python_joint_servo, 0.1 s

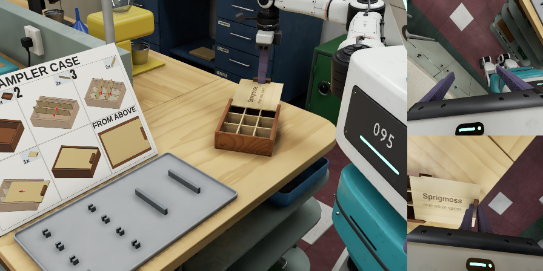R joints 82 127 -87 71 96 -88 -28, 35 -759 59, 1 0 -100, -46 -89 0, 13. L joints 8 129 37 117 -33 103 -135, 248 278 331, 0 0 -100, 0 -100 0, 128. Torso joints 355. Base. Camera 526 456 638, -20 -83 -53, -97 23 1
right.servo_j([1.423, 2.220, -1.519, 1.248, 1.682, -1.533, -0.492])
right.gripper.move(0.013)
left.servo_j([0.144, 2.255, 0.641, 2.041, -0.574, 1.801, -2.357])
left.gripper.move(0.128)
torso.move(0.355)
base.move(0.000, 0.000, 0.000)

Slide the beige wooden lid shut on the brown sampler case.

right.servo_j([1.419, 2.255, -1.514, 1.358, 1.682, -1.525, -0.415])
right.gripper.move(0.000)
